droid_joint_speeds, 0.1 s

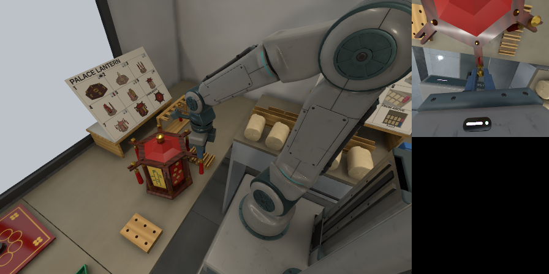R joints 21 -9 11 140 3 49 -26, 325 -43 1019, 0 0 -100, 24 -97 0, 14. Torso joints 514. Base. Camera 101 339 1525, 34 -63 -70, -87 -49 1

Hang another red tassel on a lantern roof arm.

[-0.02, 0.11, 0.04, -0.08, -0.02, -0.03, 0.08, 1.00, 0.000, 0.000, 0.000, 0.00]
